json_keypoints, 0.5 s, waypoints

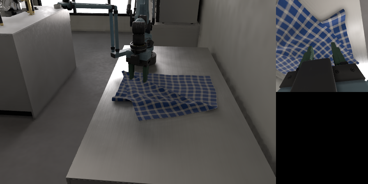R 309 -297 98, -2 0 -100, -90 -44 1, 53. Camera 1011 -885 540, -67 56 -49, 64 77 0
{"arm": {"points": [311.0, -297.7, 217.7, 342.0, -281.1, 97.3, 276.2, -313.5, 98.2]}}

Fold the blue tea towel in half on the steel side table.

{"arm": {"points": [377.5, -339.5, 211.3, 391.5, -303.2, 91.2, 363.6, -376.5, 91.4]}}
